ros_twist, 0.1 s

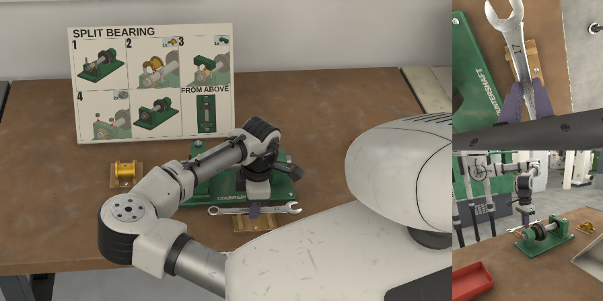R 673 -70 930, 0 0 -100, -95 31 0, 17. Camera -80 343 1908, 67 -30 -68, -39 -92 3

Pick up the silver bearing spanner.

twist: {linear: {x: 0.000, y: 0.000, z: 0.000}, angular: {x: 0.00, y: 0.00, z: 0.00}}
gripper: {position: 0.000}
